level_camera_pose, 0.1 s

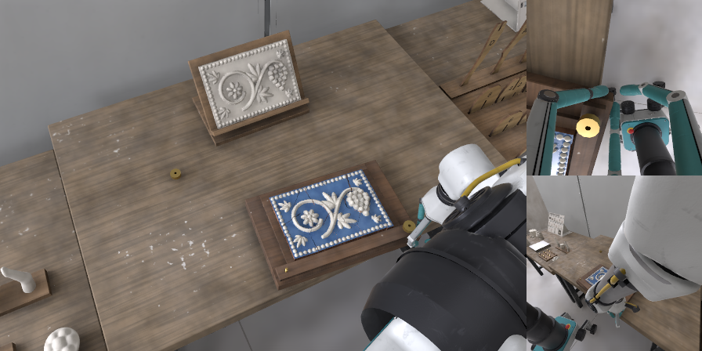R 376 978 460, 0 100 0, 8 0 -100, 20, tips 0 -16 200, 14 8 199, -13 9 199. Base. Camera 997, 0 84 55, 100 0 0
R594744365500600500508500400020t500500500i500500500m500500500 B500500500

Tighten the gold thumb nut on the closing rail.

R592745366500600500510500400020t500500499m499499500
